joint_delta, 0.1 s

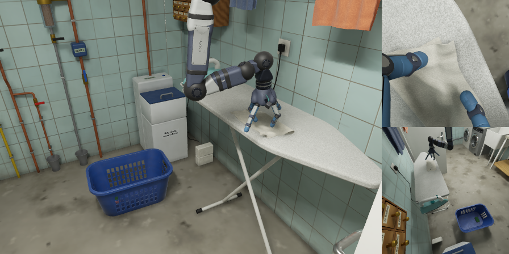R joints 33 -13 131 0 -112 -127, 198 -127 940, 9 -6 -99, -8 99 -7, 61, tips 0 -38 147, 114 0 129, 0 38 146, -114 0 129. Torso joints 667. Base. Camera -662 -754 1466, 54 70 -47, 79 -62 -2

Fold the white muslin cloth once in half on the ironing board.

R481535441493513440501t500499501i500500500m500500500r500500500 B500500500
